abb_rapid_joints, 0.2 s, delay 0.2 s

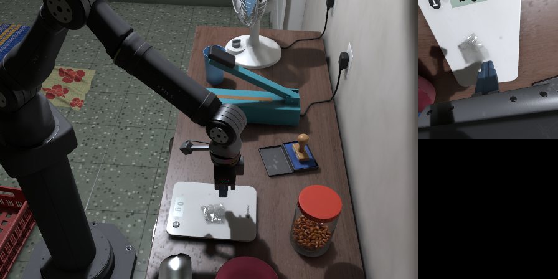R joints -25 47 71 0 62 -25, 589 262 892, 0 0 -100, -77 64 -1, 0. Camera 1104 -221 1759, -55 46 -70, 64 77 0
MoveAbsJ [-24.8,47.0,70.9,-0.4,62.0,-25.3], vmax, fine, tool0;
g_MoveTo 0.0;

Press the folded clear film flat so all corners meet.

MoveAbsJ [-24.6,47.5,70.5,-0.1,62.2,-26.0], vmax, fine, tool0;
g_MoveTo 15.0;
